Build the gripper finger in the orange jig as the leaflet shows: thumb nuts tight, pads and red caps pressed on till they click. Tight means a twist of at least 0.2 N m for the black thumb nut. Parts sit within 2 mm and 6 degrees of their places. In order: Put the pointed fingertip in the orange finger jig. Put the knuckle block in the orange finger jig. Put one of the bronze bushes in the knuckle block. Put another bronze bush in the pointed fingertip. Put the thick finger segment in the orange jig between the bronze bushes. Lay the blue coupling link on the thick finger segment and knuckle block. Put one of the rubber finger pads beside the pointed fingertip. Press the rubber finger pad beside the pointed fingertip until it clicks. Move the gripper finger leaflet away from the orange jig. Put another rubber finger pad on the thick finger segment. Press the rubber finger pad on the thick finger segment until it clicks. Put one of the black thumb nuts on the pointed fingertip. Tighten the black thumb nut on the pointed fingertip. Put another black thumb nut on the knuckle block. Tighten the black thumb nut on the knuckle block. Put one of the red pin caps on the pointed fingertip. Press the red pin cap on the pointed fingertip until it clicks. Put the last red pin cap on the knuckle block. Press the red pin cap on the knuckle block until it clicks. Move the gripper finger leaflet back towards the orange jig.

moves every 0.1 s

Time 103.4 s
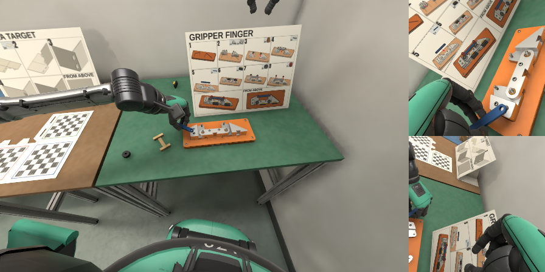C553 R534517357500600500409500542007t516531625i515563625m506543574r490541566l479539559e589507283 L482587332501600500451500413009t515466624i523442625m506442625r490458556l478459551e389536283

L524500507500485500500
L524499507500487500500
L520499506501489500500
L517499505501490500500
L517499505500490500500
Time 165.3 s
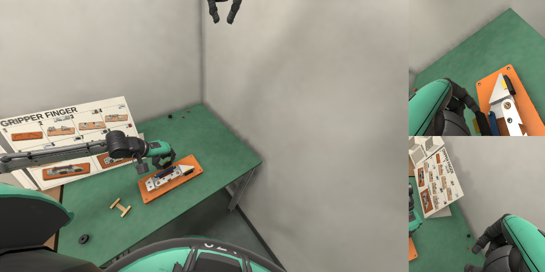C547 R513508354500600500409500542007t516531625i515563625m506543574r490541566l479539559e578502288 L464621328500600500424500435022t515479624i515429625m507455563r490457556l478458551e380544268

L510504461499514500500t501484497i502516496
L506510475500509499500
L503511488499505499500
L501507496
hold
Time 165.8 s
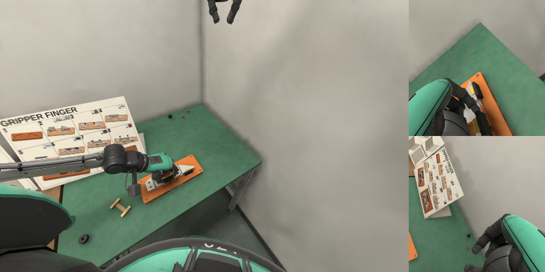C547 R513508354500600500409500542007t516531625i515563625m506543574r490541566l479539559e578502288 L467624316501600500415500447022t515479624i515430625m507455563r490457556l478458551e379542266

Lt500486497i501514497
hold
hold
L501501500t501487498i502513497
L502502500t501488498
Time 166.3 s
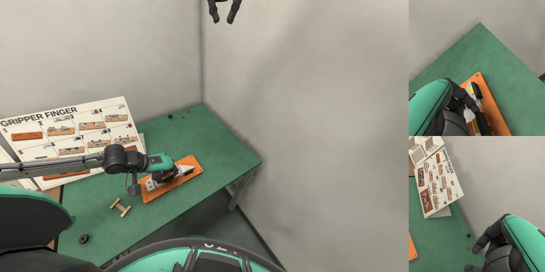C547 R513508354500600500409500542007t516531625i515563625m506543574r490541566l479539559e578502288 L467624316501600499415500447022t515479624i515429625m507455563r490457556l478458551e379542266

L502502499i502512497
L501501499t501488498i502512498
L500501499501501500500
L500501500
L500501500
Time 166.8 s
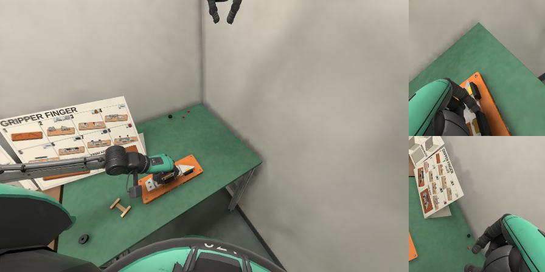C547 R513508354500600500409500542007t516531625i515563625m506543574r490541566l479539559e578502288 L467625316501600500415501448022t515479624i515429626m507455563r490457556l478458551e379543266

L501501499t501489498i501511497
Lt501491499i501510498
L501500500i501509498
L501500501
L501501502t501490498
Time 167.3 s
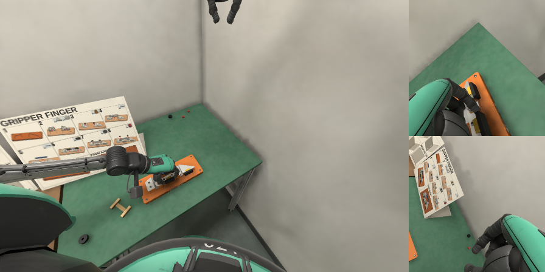C547 R513508354500600500409500542007t516531625i515563625m506543574r490541566l479539559e578502288 L468626315501600500414501448023t515480625i515430625m507455563r490457556l478458551e379543266

hold
L499501501
Lt501488498i501510498
L499501500t500486497i501512497
L500502500
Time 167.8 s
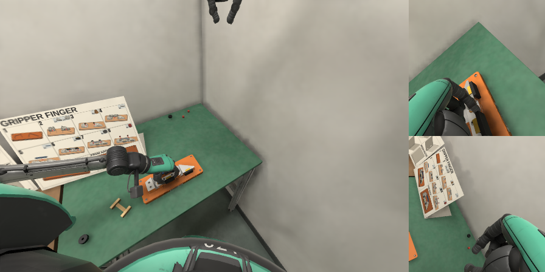C547 R513508354500600500409500542007t516531625i515563625m506543574r490541566l479539559e578502288 L468626316501600500414501448022t515480624i515430625m507455563r490457556l478458551e379544266

L500503499
L501502499t501487498
L501501500
hold
hold
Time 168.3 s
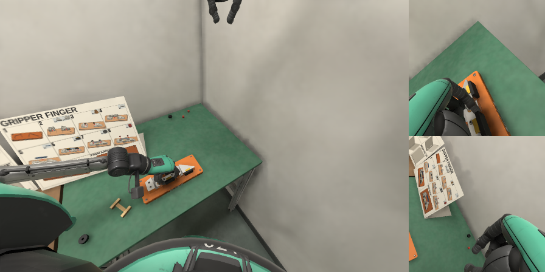C547 R513508354500600500409500542007t516531625i515563625m506543574r490541566l479539559e578502288 L468627316501600500415501448022t515480624i515430625m507455563r490457556l478458551e380544266

hold
Lt500493499i501506499
Lt500499500i500500501
Lt500501500i500499500
Lt500502500i500499500
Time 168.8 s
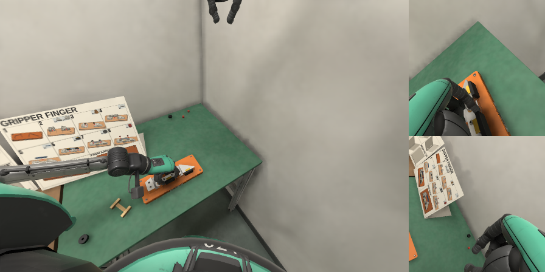C547 R513508354500600500409500542007t516531625i515563625m506543574r490541566l479539559e578502288 L468627316501600500415501448025t515482625i515428626m507455563r490457556l478458551e380544266

Lt500502500i500498499
Lt500502500i500497500
Lt500504500i500496500
Lt500502500i500496500m500501502r500501502l500501501
Lm500501506r500502504l500502504
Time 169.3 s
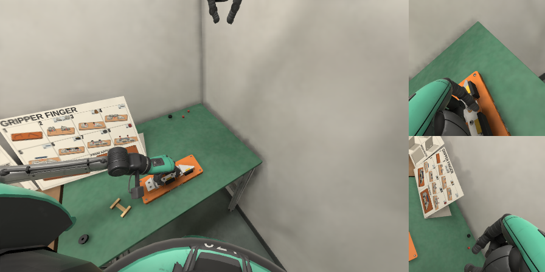C547 R513508354500600500409500542007t516531625i515563625m506543574r490541566l479539559e578502288 L468627316501600500414501448030t515485625i515424625m507456564r490457557l478459552e380544266

Lt500499500m500500507r501503505l501503504
L500497500m500500506r500501506l501501505
L500493499m500500506r500500504
L500491499r500499503l500500503
L500491500r500500502
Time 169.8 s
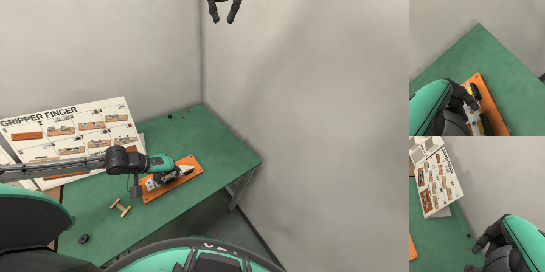C547 R513508354500600500409500542007t516531625i515563625m506543574r490541566l479539559e578502288 L468625316501600500415501448030t515484625i515423625m507456573r490459564l478461558e379543266

L500493500r500500502l500500502
hold
Lr500501501
Lr500501501
hold
Lt500497500i500502500
L500500501t500495500i500505500
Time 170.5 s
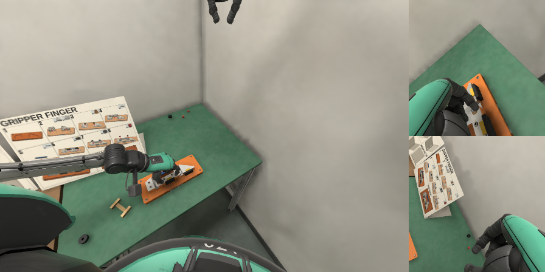C547 R513508354500600500409500542007t516531625i515563625m506543574r490541566l479539559e578502288 L468623316501600500414501448029t515484625i515423625m507456574r490460566l478461559e379542266

L499500501t500495500
L499500502t500495500i500504500
L498500502t500495500i500504500
Lt500496500i500504500
L498500502t500495500i500504500
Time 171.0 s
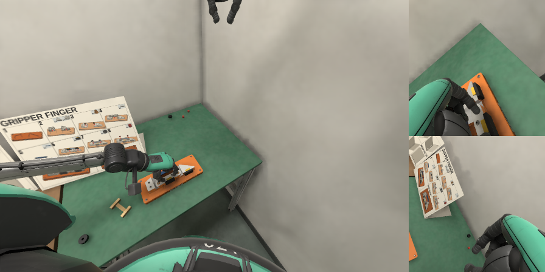C547 R513508354500600500409500542007t516531625i515563625m506543574r490541566l479539559e578502288 L467624317501600500414501448017t515476625i515430625m507456574r490460566l478461559e379542266

Lt500495500i500504500
L498501502t500495500i500504500
L499502501t499495500i500504500
L499503500t499495500i500504500
L500504500t500495500i501504500
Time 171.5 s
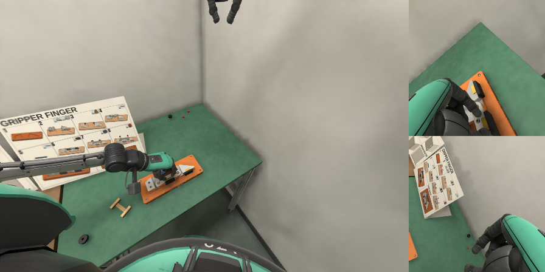C547 R513508354500600500409500542007t516531625i515563625m506543574r490541566l479539559e578502288 L466625317501600500415501448007t515468625i515436625m507456574r490460566l478461559e379542266

L500504500t500495500i500505500
L501504499t500495500i500504500
L501503499i500505500
L500503499i501505500
L500503500t501493498i501506498r500500499
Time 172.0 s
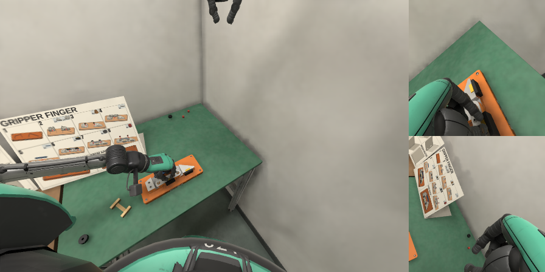C547 R513508354500600500409500542007t516531625i515563625m506543574r490541566l479539559e578502288 L467626317501600500414501448000t515463625i516443626m507456574r490460566l478461559e379544266

L500504500t500499500i500502500r500499500
L500505500r500499500
L499505500r500500501
L499506500499499501500t500502500
L499507500
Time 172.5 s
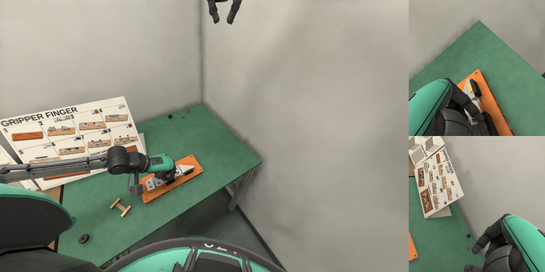C546 R513508354500600500409500542007t516531625i515563625m506543574r490541566l479539559e578502288 L467627317501600500415500448000t515461624i516446625m507456574r490460566l478461559e380544267

hold
L498507500i500498501
Lt499505501i499494501
L498505500t499512500i498487500
L498502500t499513500i498484500
L499497500t500515501i498484501
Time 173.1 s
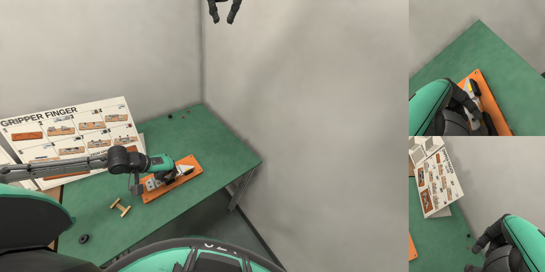C547 R513508354500600500409500542007t516531625i515563625m506543574r490541566l479539559e578502288 L467627317500600499415500448008t515469623i515437624m507456574r490460567l478461559e380544267

L499493500t500512501i498487501
L500489500t500501500i499495500
L501489499t501487498i502510498m500500499r500500498l501500499
L501492499t500496500i501501500m499500500r500500499l501500500
Lt500498501i500502501
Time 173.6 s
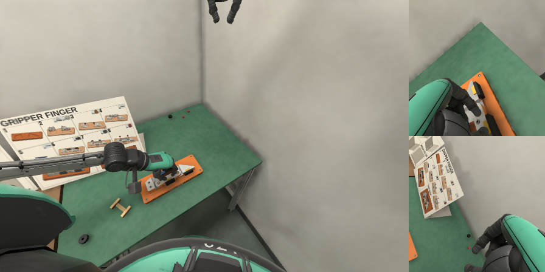C547 R513508354500600500409500542007t516531625i515563625m506543574r490541566l479539559e578502288 L467623317500600499415500447009t515469624i516433625m506456573r490460565l479461559e379542266

Li499500501m500500501r500500501
Li500503500
Lt501492498i501508498r500500499
Lt501494498i501504499r500500499
Lt500505501i500491502m499500511
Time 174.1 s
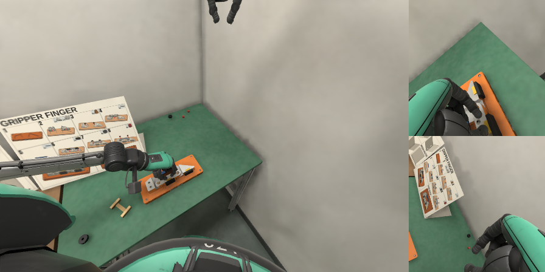C547 R513508354500600500409500542007t516531625i515563625m506543574r490541566l479539559e578502288 L467623317500600499415500448003t516465623i516438624m506456574r490460565l479461559e379542266

Lt499524504i502475504m498491532
L500500500t499539502i506464501m498459547r500500501
Lt500537497i505473498m499446538
R500500500 Lt500524496i506481496m502456517
Lt500511497m502478502
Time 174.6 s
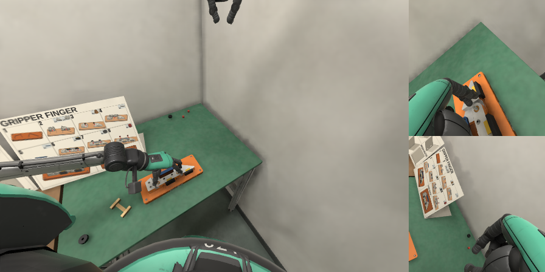C547 R513508354500600500409500542007t516531625i515563625m506543574r490541566l479539559e578502288 L467623317500600499415500448093t515510624i522399626m505404626r490460566l479461559e379542266

Lm501486499
hold
hold
L493497502499499500500t500496501i500505500m500506500
L486494504497498501500t500493501i500507500m500509500
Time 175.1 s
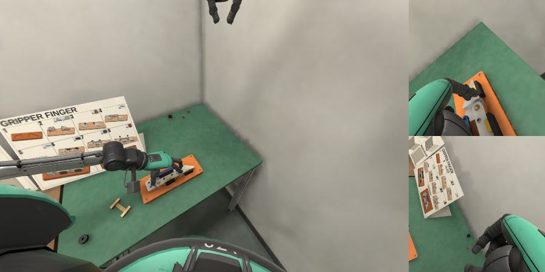C547 R513508354500600500409500542007t516531625i515563625m506543574r490541566l479539559e578502288 L465623317500600498415499447096t515510624i523400626m506398625r490460566l479461559e379542265

L481492505497497502500t500488501i500510500m500513500
L480493503496496501500t500487500m500512500
L479496501496496501500t500488500i500509499m500513500
L479498498497495501500t500488500i500511500m500512500
L476500493498494500500t500486500i500511500m500512500
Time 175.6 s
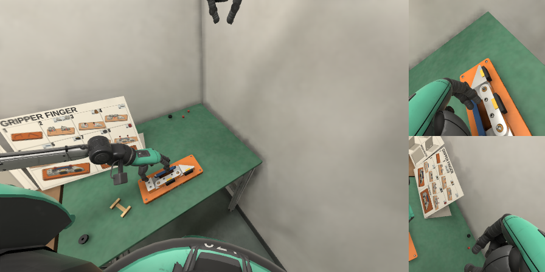C547 R513508354500600500409500542007t516531625i515563625m506543574r490541566l479539559e578502288 L455620318498600493420494441059t515491624i523416625m506417625r490460566l479461559e377534262

L472501486498492499500t500488500i500512500m500511500e497476480
L467502477499490499500t500496500i500502500m500501500r500500499e498467474
L464502470500487500500t501487498i500507499m500506499r500500498l500500498e500461469
L460503462501485500500t500499500i500503500m501502500r499500500l500501500e504459464
L458503460501484500500t500495499i500505499m500504499r499500500l500501500
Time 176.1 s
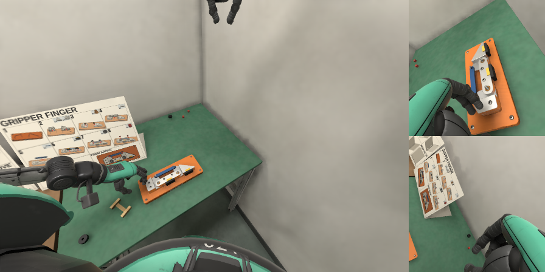C547 R513508354500600500409500542007t516531625i515563625m506543574r490541566l479539559e578502288 L437622304501600493434495425037t515478624i523426625m506426625r490460565l479461559e377517248

L457502458502484500500t501485497i499510499m500509498r500499498l500500499
L458503457502483501500t500502501i500500501m500499501r500500501l500500501
L459503456502483501500
L461503455502483501500i501495501r500500502
L461502454502483501500
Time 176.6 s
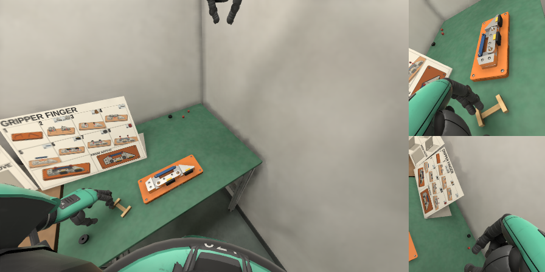C547 R513508354500600500409500542007t516531625i515563625m506543574r490541566l479539559e578502288 L416623283502600498459499409038t515480625i524426626m506426626r490460566l478461560e385507220

L462503457502484501500
L467511464501486501500
L476520474500490501500
L486524485500494501500
L494522494
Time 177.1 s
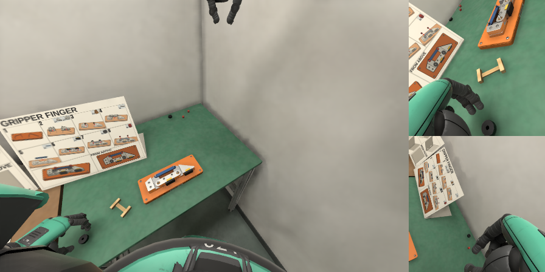C547 R513508354500600500409500542007t516531625i515563625m506543574r490541566l479539559e578502288 L403631269501600500476501403039t515480625i524426626m506426626r490460566l478461560e392510204

L498514499
hold
hold
hold
hold
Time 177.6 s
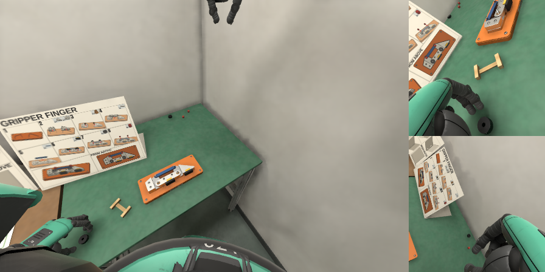C547 R513508354500600500409500542007t516531625i515563625m506543574r490541566l479539559e578502288 L403633269500600500476500403039t515480625i524426626m506426626r490460566l478461560e391514203

L499504500
L499508500
L499510500
L500509500
hold
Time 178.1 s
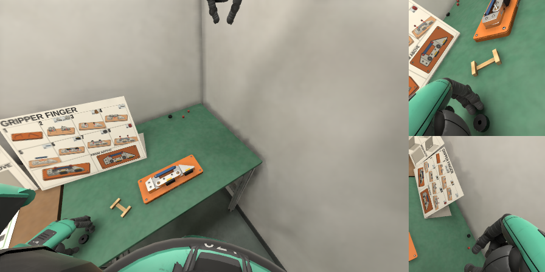C547 R513508354500600500409500542007t516531625i515563625m506543574r490541566l479539559e578502288 L403637269500600500476500403039t515480625i524426626m506426626r490460566l478461560e390517202

hold
hold
L500500500t500493500i500507500m500506500
Lm500511500
Lt500493500i500507500m500506500
Lt500495500i500505500m500505500
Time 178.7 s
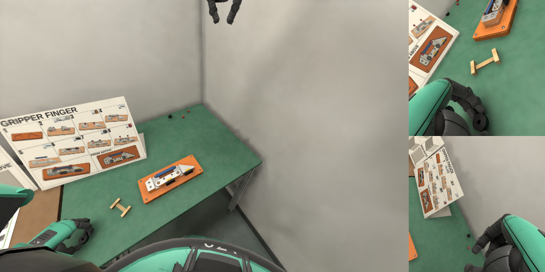C547 R513508354500600500409500542007t516531625i515563625m506543574r490541566l479539559e578502288 L403637269500600500476500403024t515473625i524434626m506434626r490460566l478461560e390518202

Lt500494499i499504499m500502499r500500499l500500499
Lt500498499i500502499
Lt500496499i500504499m500503499
Lt501491498i500506499m500504499r500500498l501499498
L500497500t501488496i499507498m500505498r500500497l501499497
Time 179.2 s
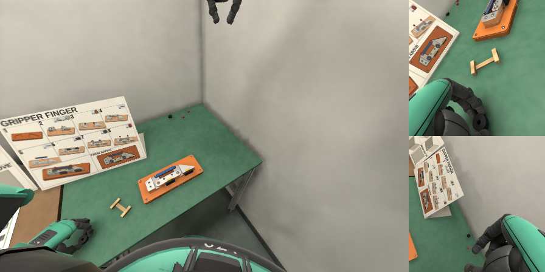C547 R513508354500600500409500542007t516531625i515563625m506543574r490541566l479539559e578502288 L403637269500600500476500403020t515471625i524437625m506436625r490460565l478461559e390518202

L501493500t501489497i499505498r500500497
L501490500t501492498i499505499m500504499r500500497l501499498
L500489500r500500497l501499498
L500489500t501491498l500500498
L500489500t501492499r500500497l500500498
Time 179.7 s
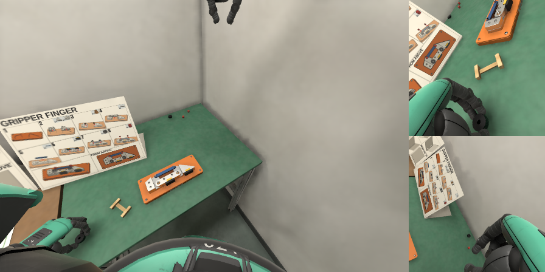C547 R513508354500600500409500542007t516531625i515563625m506543574r490541566l479539559e578502288 L403632269500600500476500403019t515471624i524437626m506436625r490460560l479460554e391513203

L499492499t501494499i499504499m500503499l500500498
L500496500t501495499i499503499m500502499r500499499l500499499
L500499500t501496499i499502499
Lt500497499m500501499r500499502l500500502
Lm500501500r500500503l501501503
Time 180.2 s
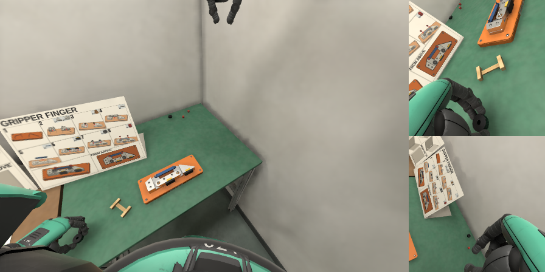C547 R513508354500600500409500542007t516531625i515563625m506543574r490541566l479539559e578502288 L403631269500600500476500403021t515472625i524436625m507436625r490459560l478459554e392511204

L500498500i500502500r500500503
L501489501t501494499m500502500
L503480505500501500500i500503499m500503499
L509476518500504501500t501495499r500500499l500500499
L516479533501508501500t500496499m500502499
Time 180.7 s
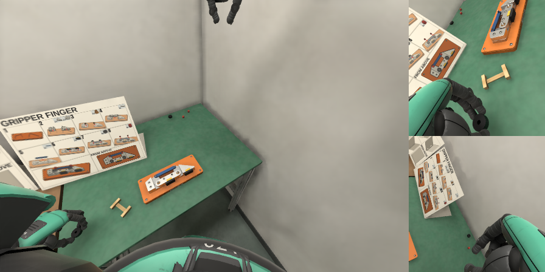C546 R513508354500600500409500542007t516531625i515563625m506543574r490541566l479539559e578502288 L405623274500600500473500404020t515471625i524437625m507436626r490459562l479460556e393505206

L522484544502511501500t500497499l499500500
L524488548502512502500i499502500r500500501l500500501
L526488548501512502500t501496499
L528487546501512502500t501493498i499503499l501500500
L530487542501512502500t501493499r500500499l500500499
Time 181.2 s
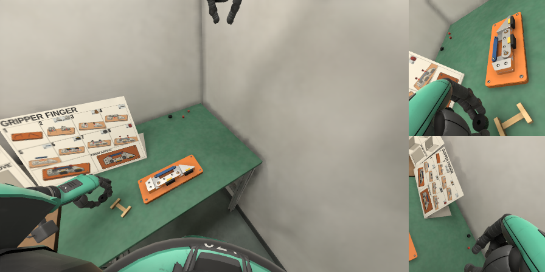C547 R513508354500600500409500542007t516531625i515563625m506543574r490541566l479539559e578502288 L418617297497600502453500412020t515471624i524436626m507436625r490459562l479460556e384507221

L531489538501510502500t500494499i500503499e486516530
L527494531501508501500t500493499m499504499r500499498l500500498
L521498525502506501500i500504499r500499498l500499498
L517501519502505501500t501494499m500503499
L519502516t501495499i499503500
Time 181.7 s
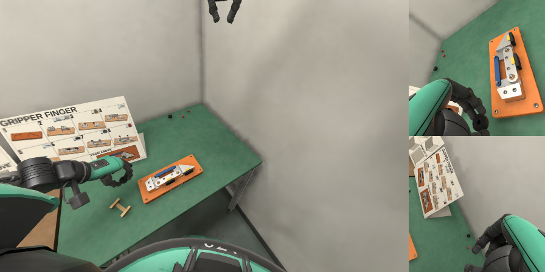C547 R513508354500600500409500542007t516531625i515563625m506543574r490541566l479539559e578502288 L430615310495600504443500418020t515471625i524437625m506436626r490458559l478459554e378516234

L528503515500498499500t501496499m500502499l501500501
L539503516499494499500t500497499i499502499m500501499r500500501l501501502
L548504517499490499500i500502499r500501502
L553505517499487498500t500497500r500501503l500501502
L556505517500485498500t500495499
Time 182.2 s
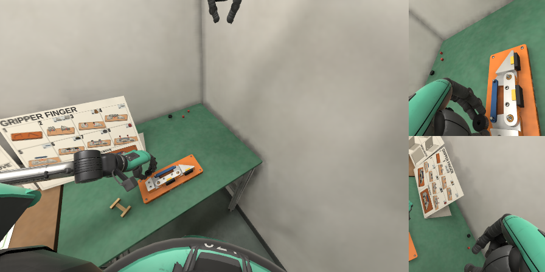C547 R513508354500600500409500542007t516531625i515563625m506543574r490541566l479539559e578502288 L449617318497600502453500412021t515472625i524437625m506436625r491459561l479460556e376532252

L556504516499484498500t501493498i499503499m500503499r499500500
L552503515499485498500t501494499m500502500l500499499
L546504513499487498500t500495499
L532508508500491498500t500494498m500503499r500499499
L518512504500495499500t500494499r500499498l501500499e516511523
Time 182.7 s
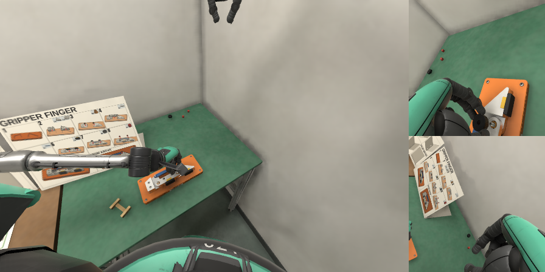C547 R513508354500600500409500542007t516531625i515563625m506543574r490541566l479539559e578501288 L473621324500600500476500403020t515471624i524436625m506436625r490459561l478460555e386546281

L506510501t501495499i500503500r500500499
Lt501494499
hold
Lt500495499m500502499
Lt500496499i499502499m500501500
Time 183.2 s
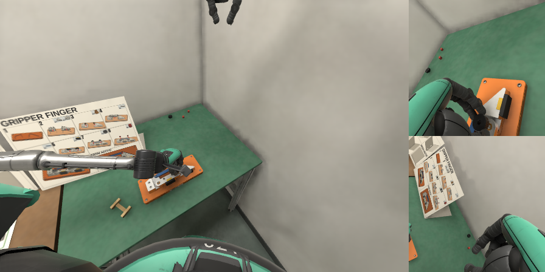C547 R513508354500600500409500542007t516531625i515563625m506543574r490541566l479539559e578502288 L474623325500600500476500403020t515471625i524437626m506436625r490459560l479460555e389548284

L500501499t500497499r500500501l500500501
L500503499r500500502l500501502
L500504499t500498500i500501500r500500503
L499503499t500496499i500502499
L499503500t500495499m500502499r500501500
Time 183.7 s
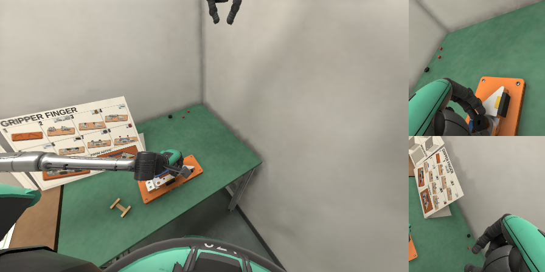C547 R513508354500600500409500542007t516531625i515563625m506543574r490541566l479539559e578502288 L474625324500600500476500403021t515472625i524436625m506435626r490459563l478461557e389548284

L500504500r500500499
L500505500
L500505499t501493499i499503500m500503499r500499498l500499499
Li499504500r500499498l501499498
Lt501493498r500500497l501499498
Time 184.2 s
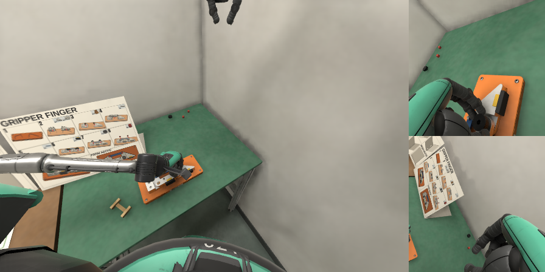C547 R513508354500600500409500542007t516531625i515563625m506543574r490541566l479539559e578502288 L474627324500600500476500403020t515471625i524436626m507435625r490459561l478460556e389549284

L500500500t501494499r500500498l500499498
Lt501496499i500503499r500500499l500500499
Lt500497499i500502499m500502499r500500501l500500501
L500500500500501500500t500497499r500500502l501501502
L500500499500507500500t500498500m500501500r500501503
L500500499500515500500t500497500l500501502
L500500499500527500500t500494499m500502500r500500501l500500501
